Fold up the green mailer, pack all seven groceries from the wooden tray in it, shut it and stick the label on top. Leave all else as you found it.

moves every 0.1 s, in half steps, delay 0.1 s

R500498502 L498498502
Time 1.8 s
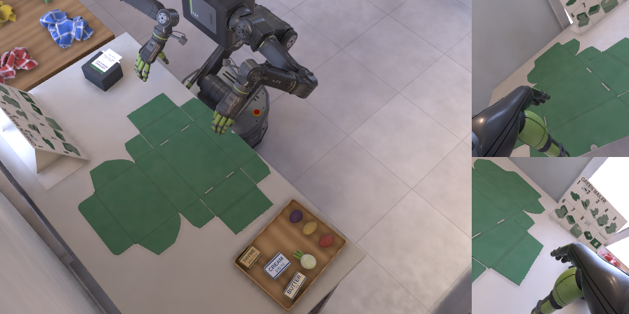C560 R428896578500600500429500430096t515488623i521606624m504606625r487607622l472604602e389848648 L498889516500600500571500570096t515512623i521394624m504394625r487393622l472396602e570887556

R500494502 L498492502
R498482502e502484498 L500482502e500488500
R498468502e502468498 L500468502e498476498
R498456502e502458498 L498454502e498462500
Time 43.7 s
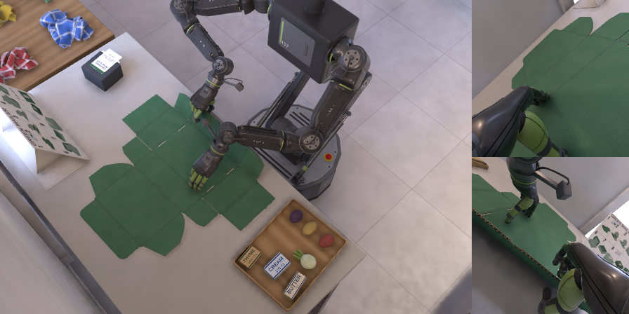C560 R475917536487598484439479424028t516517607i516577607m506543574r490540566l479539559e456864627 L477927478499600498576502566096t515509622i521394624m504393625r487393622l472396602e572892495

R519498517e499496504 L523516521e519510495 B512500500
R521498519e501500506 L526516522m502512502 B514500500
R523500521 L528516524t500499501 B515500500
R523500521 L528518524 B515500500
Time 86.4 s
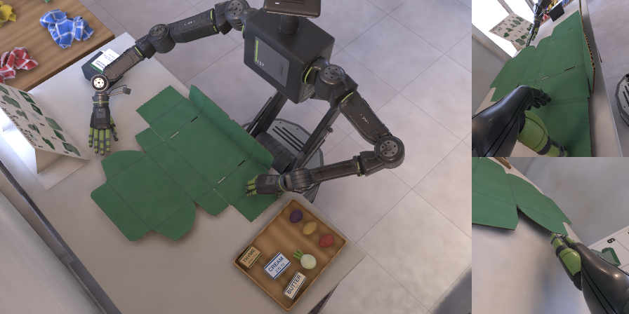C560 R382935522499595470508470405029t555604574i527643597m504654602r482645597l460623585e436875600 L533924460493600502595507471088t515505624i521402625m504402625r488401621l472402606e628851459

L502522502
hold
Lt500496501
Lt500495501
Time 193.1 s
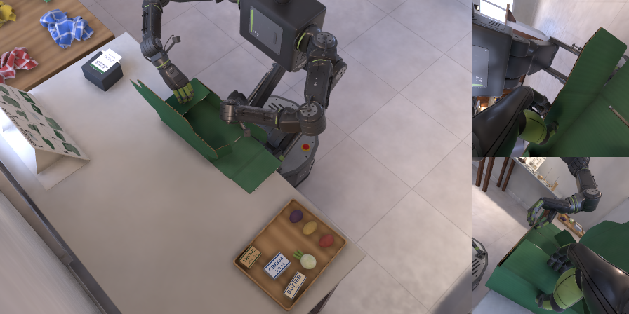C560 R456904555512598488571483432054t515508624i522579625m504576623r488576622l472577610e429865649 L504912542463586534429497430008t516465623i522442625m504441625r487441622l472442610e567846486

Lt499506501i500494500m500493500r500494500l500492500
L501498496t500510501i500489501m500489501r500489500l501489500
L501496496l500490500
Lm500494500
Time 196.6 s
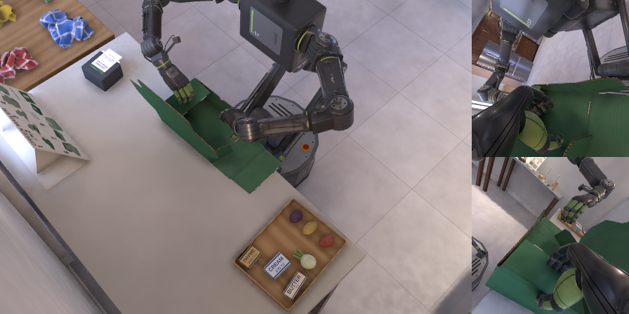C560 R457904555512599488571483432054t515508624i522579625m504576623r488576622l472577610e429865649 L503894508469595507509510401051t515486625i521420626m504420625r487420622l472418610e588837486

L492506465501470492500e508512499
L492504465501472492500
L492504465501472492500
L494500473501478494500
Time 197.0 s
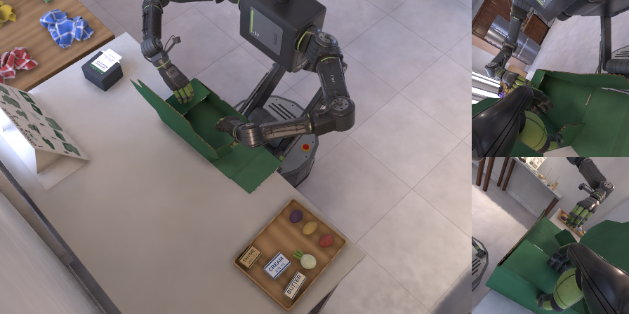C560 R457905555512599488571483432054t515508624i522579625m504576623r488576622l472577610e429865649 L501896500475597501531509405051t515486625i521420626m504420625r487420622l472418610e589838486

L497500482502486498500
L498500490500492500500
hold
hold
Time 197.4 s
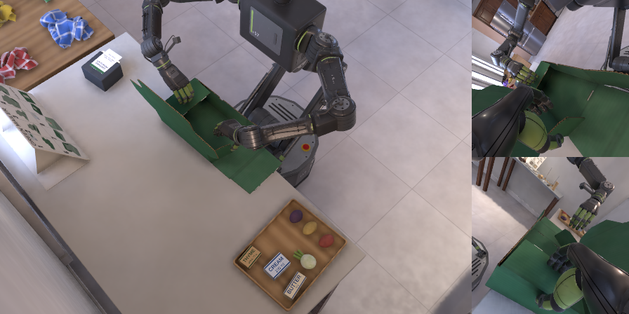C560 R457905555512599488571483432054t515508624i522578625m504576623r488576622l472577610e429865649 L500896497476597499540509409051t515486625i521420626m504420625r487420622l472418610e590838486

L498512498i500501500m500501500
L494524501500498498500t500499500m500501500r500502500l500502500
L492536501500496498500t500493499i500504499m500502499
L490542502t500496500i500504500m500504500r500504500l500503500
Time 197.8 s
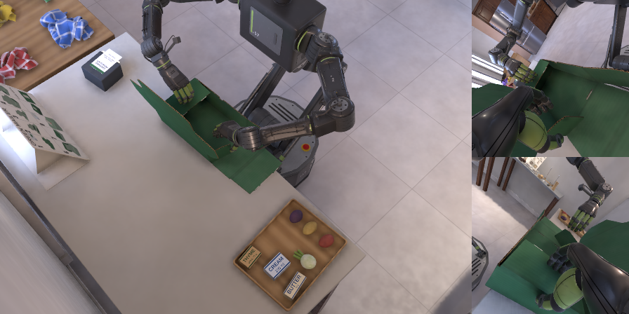C560 R457905555512599488571483432054t515508624i522579625m504576623r488576622l472577610e429865649 L500899497477597499541508409050t515486625i521421626m504421625r487421622l472419610e589839486

L488546500500496500500t501489498i500506499e481512497
L486546500500496500500t500500501i500502500l500502500
L490536500500496500500t500495500i500503500
L496524501t499504501i500499501
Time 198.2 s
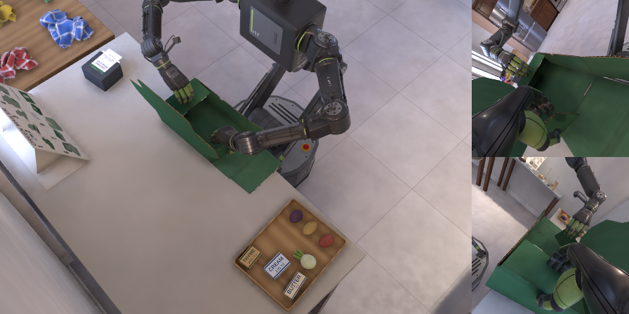C560 R457905555512599489571483432054t515508624i522579625m504576623r488576622l472577610e429865649 L497909498478597498544508410038t515479624i521426625m504424625r487424622l472421610e586842485

L498510498i500499500
L500504498
hold
Lt500493500i500506500m500506500r500507500l500504500
Lt500487500i500511500m500512500r500513500l500510500
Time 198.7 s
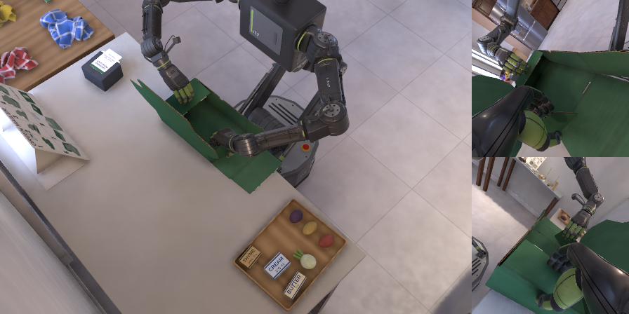C560 R457905555512599489571483432054t515508624i522579625m504576623r488576622l472577610e429865649 L497911498478597498544508411041t515481625i521425625m504425625r487424622l472422610e585843485

Li500511500m500512500l500510500
Lt501494499i500503500m500502500r500505499l501508500
Lt502481493i500510497m500505498r500503499l501505500
Lt501494498i500503499m500503499
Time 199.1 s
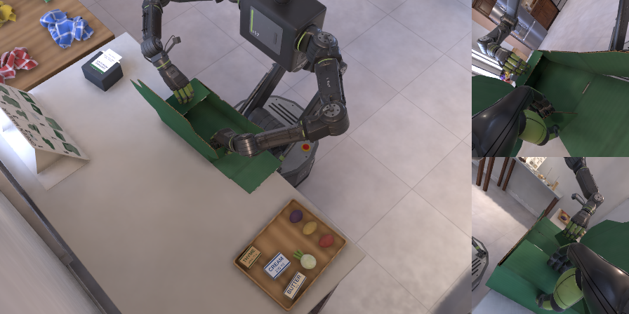C560 R457905555512599489571483432054t515508624i522579625m504576623r488576622l472577610e429865649 L497911498478597498544508411018t515469625i521436625m504436625r487436622l472432610e585843485

Lt501484494i500510497m500507498
Lt502481491i500511496m500508497
Lt502481491m500506498
Lt501491497i500507498m500502500r500505500l500505500
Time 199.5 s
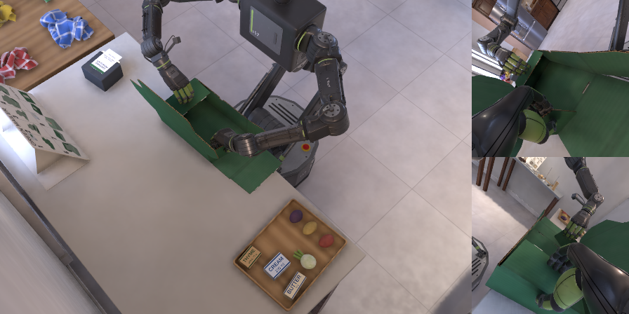C560 R457905555512599489571483432054t515508624i522579625m504576623r488576622l472577610e429865649 L497911498478597498544508411000t516456620i521442623m504441623r487437621l473435610e585843485

Li499508498l500506500
Lt503480489i499515494m501506498
Lt504472483i499519491m501508496
Lt504470482i499521490m500510496r500502500l500502500
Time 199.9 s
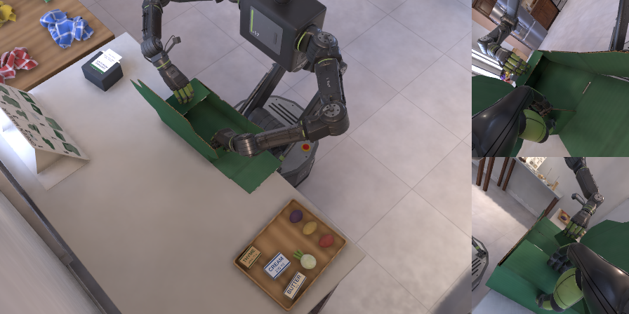C560 R457905555512599489571483432054t515508624i522579625m504576623r488576622l472577610e429865649 L497911498478597498544508411000t516455620i521442624m504442623r487442621l473440610e585843485

hold
Li496522490m500510496r500503500l500502500
Lt505470481i499523489m501511495r501506498l500502500
Lt505470481i500524489m501512495l500502500
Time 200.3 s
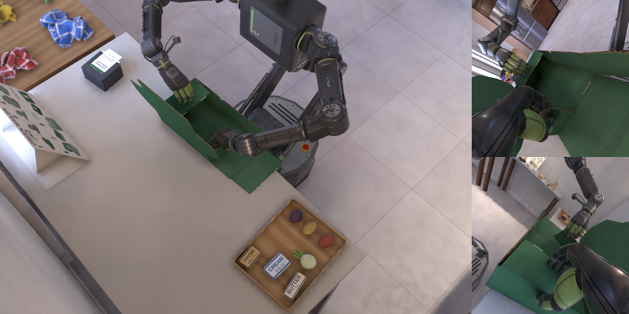C560 R457905555512599488571483432054t515508624i522579625m504576623r488576622l472577610e429865649 L497911498477597498544508411000t516454620i521442624m504443624r487443622l473443610e585843485

hold
R504524499
R506516497
R507510495 L500502498498498500500
R507508495 L504504499494498503500
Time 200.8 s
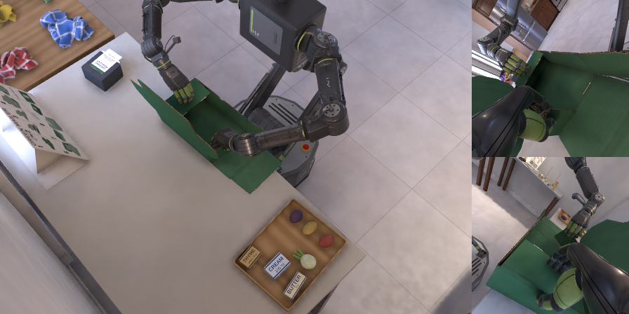C560 R457905555512599489571484432055t515508624i521580625m504577623r488576622l472577610e429865649 L497911498478597498544508411000t516454620i519443624m503444624r487444621l472444610e585843485

Rt500506500 L509506503491500507500
Rt500505500i500499500m500500501 L511508508489500510500
L514508510488498512500
Rt500503500 L514510512486500514500
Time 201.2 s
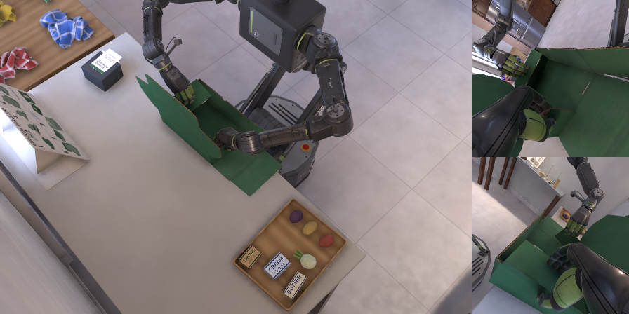C560 R457906554510599491572486431054t515512624i521580625m504580625r488576622l472577610e429865648 L498912498472596492544505410000t516454620i519443624m503444624r488445621l472444610e588843485

L512510512486500514500
Ri500501500m500499500 L509508509489500510500i501525488r500503499
Rt500501500 L505506507491500507500
L503510504495500505500e506498501
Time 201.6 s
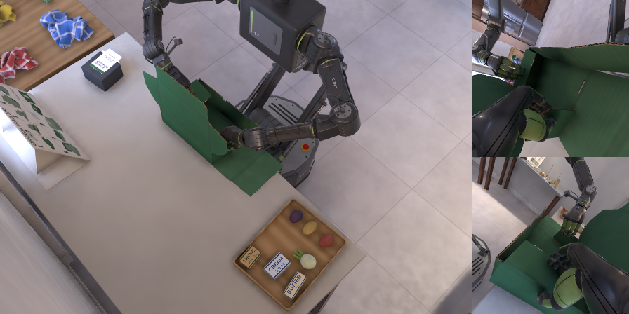C560 R457906554510599491571486431053t515512624i521580625m504581625r488576622l472577610e429865648 L499914500464592483544501410000t516454621i519443624m503444624r487446621l472444610e594844486

L505516503e498500500
hold
Rr500499500
hold
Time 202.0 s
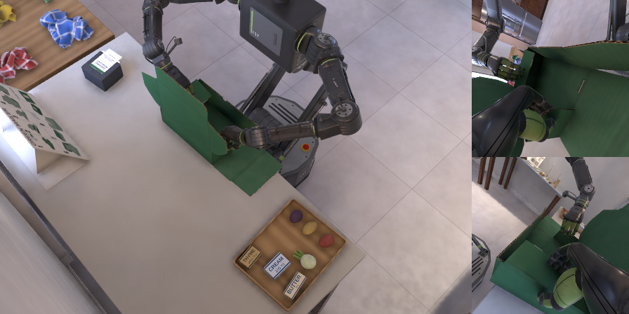C560 R457906555510599491571486431053t515512624i521581625m504581625r488576622l472577610e429865648 L499914500462590482544500410000t516454620i519443624m503445624r487446621l472444610e595843486

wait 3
R500500500
R498500500
Lt504470481r500501500
Rm500501500r500507500l500507500
hold
R500502500
R500512502500502502500m500499500l501501499
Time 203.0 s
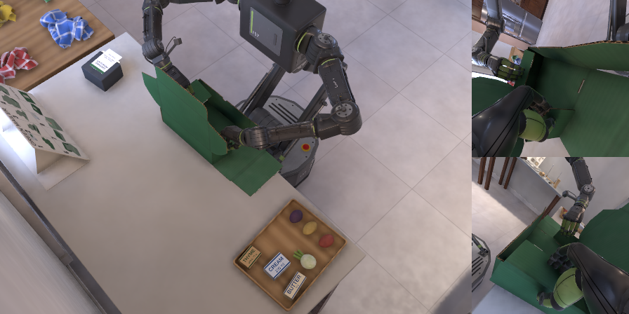C560 R457906555510599491571486431053t515513625i521581625m504581625r488580622l472583610e429865648 L499914500462591482544500410000t515454620i519443624m503445624r487446621l472444610e595843486

R501520506t500501500r500497500l501496499e501498508
R499522506505502503500t500513499i500494500m500497500
R498518502507502507500t501523496i499489499m500494499r500494500l500495500
R500510502507500507500t501514498i500492499m500496499
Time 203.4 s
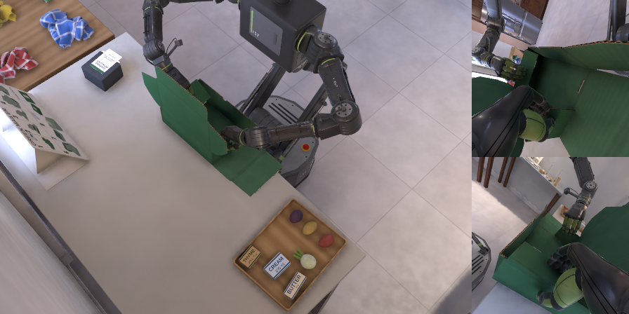C560 R457909555509599492571488430050t515515624i521580625m504581625r488579622l473581609e429865648 L499914500462591482544500410000t515454620i519442624m503445624r487446621l472444610e595843486

Ri500493499m500495499r500494500l500495500 Li500526487m502511494
R504500497500500500500t501509499i500493499m500496500r500495500l500495500
Rt501510498 L504514499
Rt500507499i500496499m500498500
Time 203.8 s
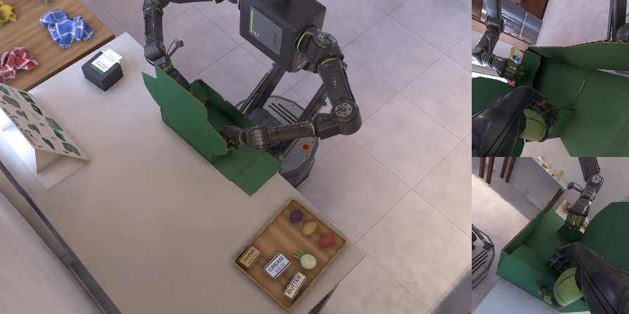C560 R456910556506600495571492430038t515522624i521575625m504576624r488573622l473575609e429864647 L499914500462590482544500410000t516454621i521443625m504445624r487446621l472444610e595843486

Rt500504499i500499500m500500501
Rt500503500
R502506500502500502500t500504499
R500514502505500503500t501508499i500497500m500499499
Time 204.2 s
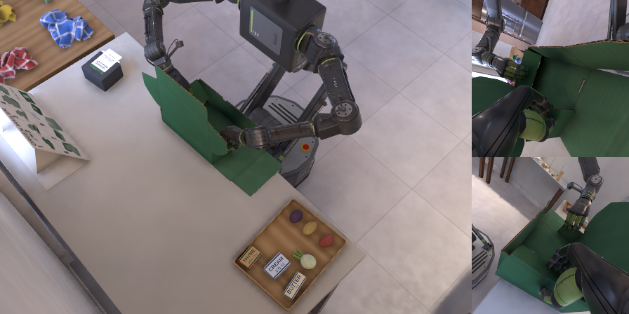C560 R456910556506600495571492430038t515521624i521573625m504576625r488571622l473574609e429864647 L499914500462590482544500410000t516455621i521443625m504445624r487446621l472444610e595843486

R499516504505500503500t502518496i500492499m500496498
R497516507503500504500
R495516507503500504500t501518496i500491498m500494499r500497500l500497500
R495516507505500503500i499489498
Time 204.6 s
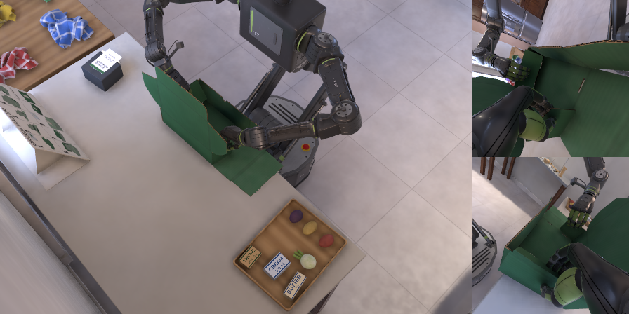C560 R455913557503600497571496430030t515528623i521572625m504573624r488572622l473574609e429865647 L499914500461590482544500410000t516455621i521443625m504445624r487446621l472444610e595843486

R497514507t501515496i499487497m500493499r500496499l500497500
Rt501516496i499486497m500492499r500495499l500498500
Rt502517495
hold
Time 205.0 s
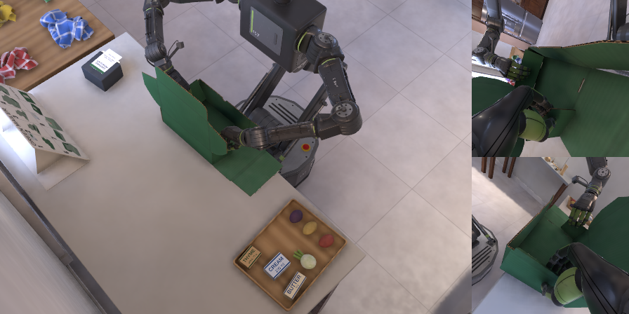C560 R455913557502600498571497430027t515530623i521571625m504572625r487570622l472570609e429865647 L499914500461590482544501410000t516455621i522443625m504445624r487446621l472444610e595843486

Rt502519494i500486497m501492498l500499500
Rt502521493i500484496m501491497r501495499
R498514502
R502518500t502523492i499483495m500490497l500499500
R504520497
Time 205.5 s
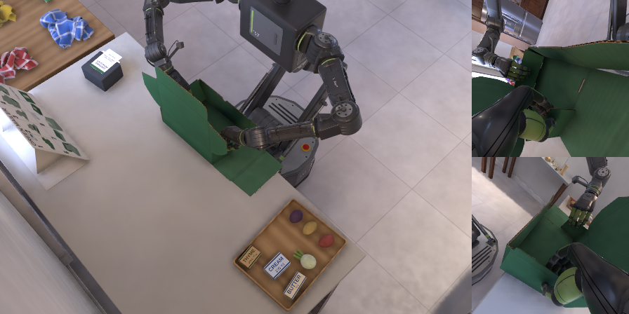C560 R455913557502600498571497430026t515530623i521570625m504571624r488569622l472569609e429865647 L499914500461590482544501410000t516455621i522443625m504445624r487446621l472444610e595843486

R506520497t503527490i499484496m500492498
R504520497
R504520497t504530488i500484495m500492498r500496499
hold
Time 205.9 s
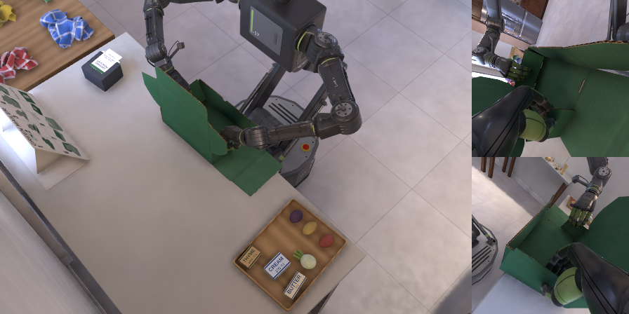C560 R455914557502600498571497429025t515529623i521568625m504570624r488568621l472568609e429865647 L499914500461590481544500410000t516455621i521443625m504445624r487446621l472444610e595843486

Rt504532487i500483495m500492498r500496499
Lt502475487i498521490m500509496
Rt504533486i499482495m500491498r500496499 L504510501t501490496i499509497m500503499
Rt504534485 L504504501t500501500i500499500m500499500r500499500l500499500
L504502501t500502500i500497500m501497500r500497500l500497500
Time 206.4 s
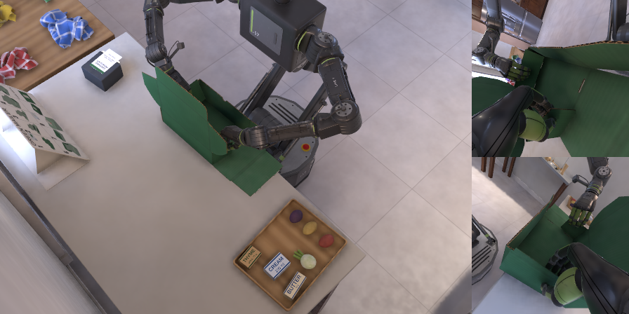C560 R455914557502600498571497429024t515529623i521568624m504569624r488567621l472568609e429865647 L499914500462590481544500410000t516455621i522443625m504445624r487446621l472444610e595843486

Rt504533486r500496499 L502502500t500504500i500495500m500495500r500495500l500494500
Rt504531488i500484495m500493498 Lt500520502i500483500m500488500r500482500l500482500
Rt503529489i500485496 L500498498t499525502i500481500m500483501l500485500
Rt503528490i499486496m500494498 Lt499519502i500489500r500487500
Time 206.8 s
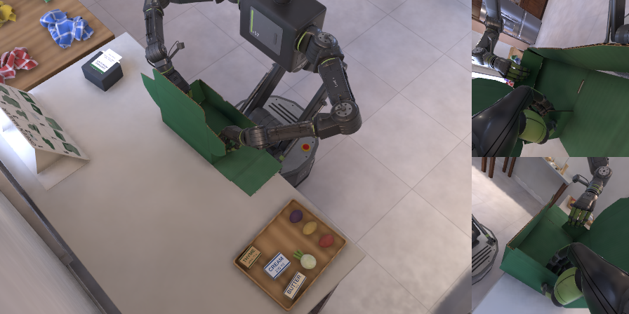C560 R455914557502600498571497430024t515529623i521567625m504569624r487567621l472568609e429865647 L500914500463591482544500410009t516462622i522436625m504439624r487440621l472437610e595843486

Rt503526490i499487496 Lr500493500l500493499
Rt503525491 Lt500502501
Rt503524492i500488497m500495499r500497499
Rt503526491i500487497 L498498500
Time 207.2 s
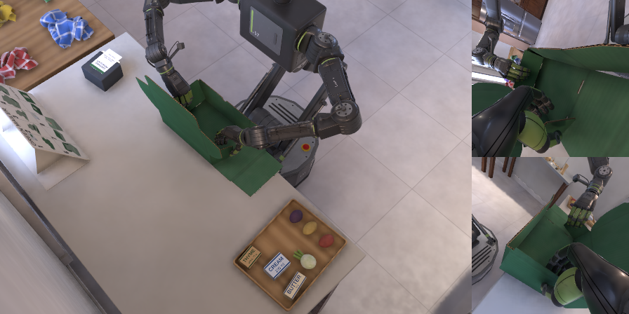C560 R455914557502600498571497430024t515529623i521567624m504569624r487566621l472568609e429865646 L500914500463591482544500410041t515481624i522425625m504425625r487425621l472424609e595843486

Rt503528490i499486496m500494498
hold
L500500500
Rt503527490i500487496
hold
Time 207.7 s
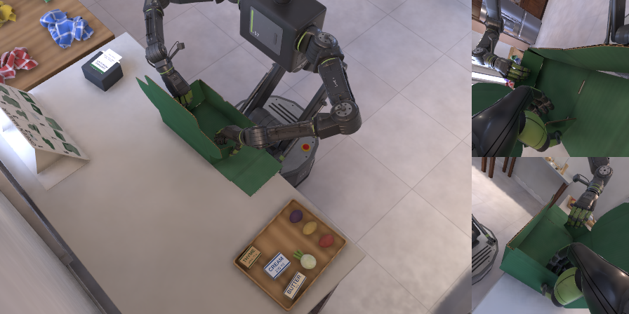C560 R455914557502600498571497430024t515528623i521567624m504568624r487566621l472568609e429865646 L499914501463591482544500410041t515481624i522425625m504425625r487425621l472422609e595843486

L504492501t500501500i499499500m500499500r501499500l500499500
L511474504
Rt503528489i499487496 L517454507t500503500i500498500m500498500r500498500l500498500
L522440513500502500500t500502500
L523440517500508500500t500502500m500498500r500498500l500498500
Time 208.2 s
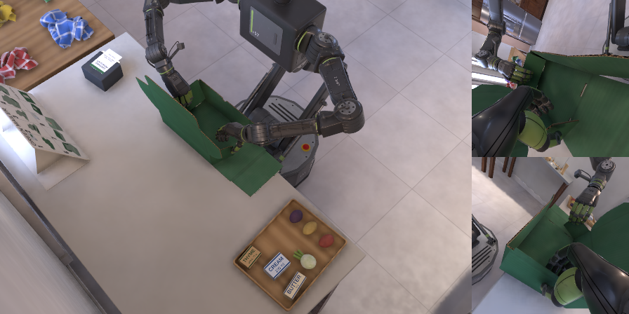C560 R455914557502600498571497430024t515528623i521567624m504568624r487566621l472568609e429865646 L501909502463591482544500410043t515482624i521424625m504424625r488424621l472421609e598841487

L520454523498518502500
Rt503529489i500486496 L512472526498524502500
L509488529498528502500e494496499
L504496528498530502500e488496498
